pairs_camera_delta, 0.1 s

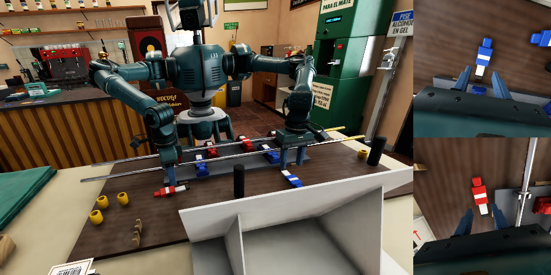R -113 127 610, 7 90 43, -32 -39 86, 42. L 280 85 629, 7 90 43, -98 14 -13, 46. Base. Camera 438, -7 -90 -43

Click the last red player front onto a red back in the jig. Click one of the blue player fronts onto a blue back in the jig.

R: position x=+1 y=+12 z=+5 rotation rx=-0.1 ry=+1.0 rz=+0.2 | L: position x=+2 y=+13 z=+4 rotation rx=-0.4 ry=+0.2 rz=-0.2 | base forward=+0 left=+0 turn_left=+0.0
